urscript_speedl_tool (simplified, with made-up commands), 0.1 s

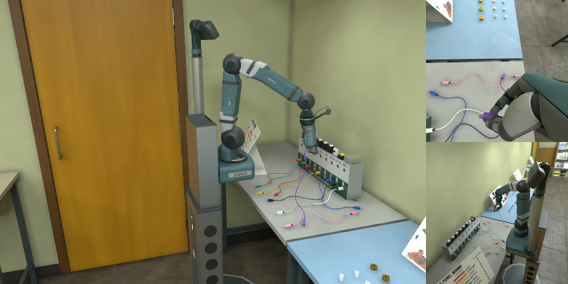R 449 510 1467, 40 78 49, -34 62 -71, 0, tips 15 38 122, 16 58 124, 7 45 63. Base. Camera 812, -1 30 95, 100 3 0

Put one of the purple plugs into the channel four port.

speedl(in_tool([-0.213, -0.089, 0.054, -0.06, -0.21, 0.14]), a=5)
rq_move(255)
set_thumb([0.000, 0.000, 0.000])
set_index([0.000, 0.000, 0.000])
set_middle([0.000, 0.000, 0.000])
set_base([0.000, 0.000, 0.00])
